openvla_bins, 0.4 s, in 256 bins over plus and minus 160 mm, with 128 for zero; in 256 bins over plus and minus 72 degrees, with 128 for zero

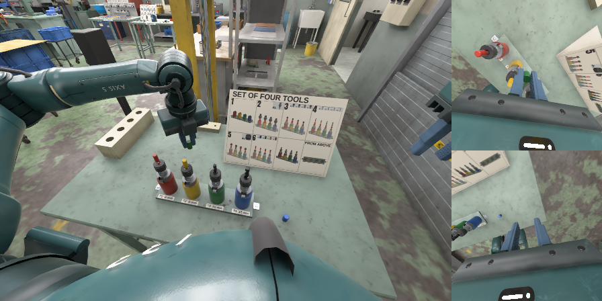R 391 0 300, 0 70 71, 95 23 -23, 31. L -110 -25 468, -7 59 80, 88 -33 33, 14. Base. Head 12 46. Camera 1318, 0 -70 -72

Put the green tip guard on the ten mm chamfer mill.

128 128 128 128 128 128 71 173 138 85 128 128 128 17 128 128 128 128 128
